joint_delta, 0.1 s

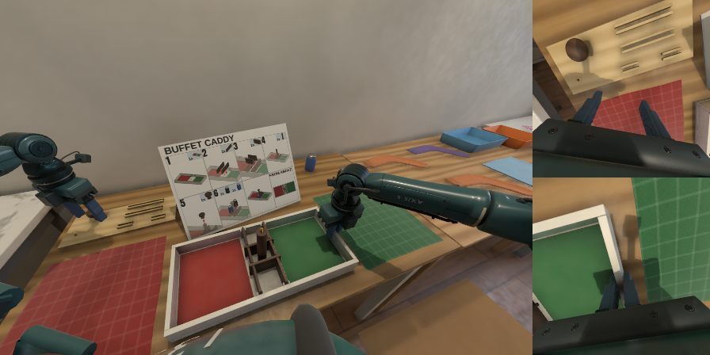R joints 83 31 -97 93 -97 80 -147, 476 -118 36, 0 0 -100, 50 -87 0, 10. L joints 84 95 -87 94 91 -88 -2, 341 566 118, 0 -1 -100, 0 -100 1, 65. Torso joints 341. Base. Camera 114 17 503, 78 16 -61, 20 -98 0

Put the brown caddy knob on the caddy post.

R500500500500499501500490 L484443499362500517419500
